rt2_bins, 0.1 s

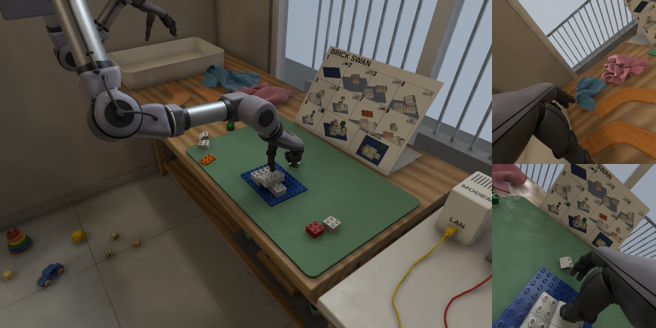R 434 -471 61, -3 0 -100, 100 -5 -3, 54, tips 14 13 125, 24 82 126, 5 82 125, -11 40 66, -27 38 59. L 415 279 262, 0 0 -100, -100 0 0, 96, tips 15 12 123, 26 -105 124, 5 -106 125, -16 -106 122, -40 -102 103. Base. Camera -88 -1041 631, 46 66 -60, 82 -57 -1

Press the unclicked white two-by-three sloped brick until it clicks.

0 128 128 128 128 128 128 117 128 128 128 128 128 128 128 128 128 128 128 128 128 128 128 128 128 128 128 128 128 0 128 128 128 128 128 128 128 128 128 128 128 128 128 128 128 128 128 128
